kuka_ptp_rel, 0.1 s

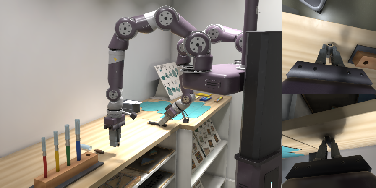R joints -23 76 26 89 3 -55 1, 468 -25 882, 65 23 -73, -33 94 0, 16. L joints 44 51 40 84 2 5 -26, 307 423 916, 0 0 -100, -35 94 0, 20. Torso joints 924. Base. Camera -740 1174 1396, 74 -64 -20, -65 -76 0

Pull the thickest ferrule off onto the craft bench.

R: GRIP(0.0)
L: PTP_REL {A1 0.72, A2 1.35, A3 -0.01, A4 -1.24, A5 -0.49, A6 -0.10, A7 -0.53}
L: GRIP(15.5)
